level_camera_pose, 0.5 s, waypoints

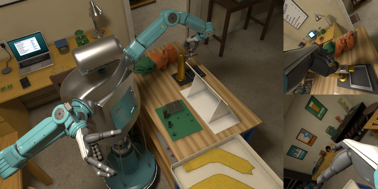R -145 582 317, 99 0 -16, -15 29 -94, 96, tips 15 -12 123, 21 106 124, 4 106 125. L 241 973 1285, -1 100 0, 84 1 -54, 12, tips 16 -34 124, 24 -61 125, 6 -61 124. Base. Camera 1223, -8 73 68, 99 11 0
R464645329599500484485529406096t500500500i500500500m500500500 L560743571499600500584501446012t500500500i500500500m500500500 B500500500

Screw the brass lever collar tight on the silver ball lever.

L560743571500600500526500403000t498481493i498510496m500507497
